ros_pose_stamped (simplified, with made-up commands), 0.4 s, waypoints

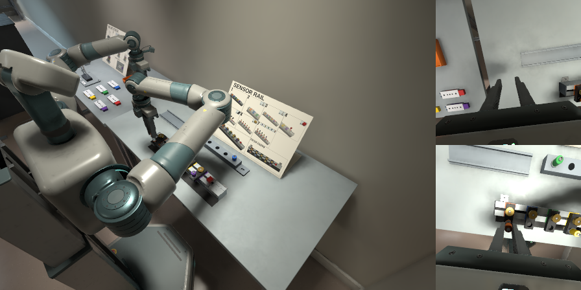R 366 185 113, 0 0 -100, 0 -100 0, 20. L 526 481 158, 0 0 -100, 0 -100 0, 38. Base. Camera 52 -587 814, 49 51 -71, 71 -70 -1
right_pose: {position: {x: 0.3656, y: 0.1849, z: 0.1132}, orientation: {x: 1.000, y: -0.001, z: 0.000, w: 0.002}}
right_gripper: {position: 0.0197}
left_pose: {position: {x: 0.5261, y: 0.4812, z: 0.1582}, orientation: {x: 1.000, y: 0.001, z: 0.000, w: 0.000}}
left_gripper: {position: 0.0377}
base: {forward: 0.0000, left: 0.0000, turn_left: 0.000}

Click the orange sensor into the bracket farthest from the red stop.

right_pose: {position: {x: 0.3661, y: 0.1857, z: 0.1010}, orientation: {x: 1.000, y: -0.001, z: 0.000, w: 0.001}}
right_gripper: {position: 0.0003}
left_pose: {position: {x: 0.5263, y: 0.4810, z: 0.1582}, orientation: {x: 1.000, y: 0.001, z: 0.000, w: -0.001}}
base: {forward: -0.0002, left: -0.0002, turn_left: 0.000}
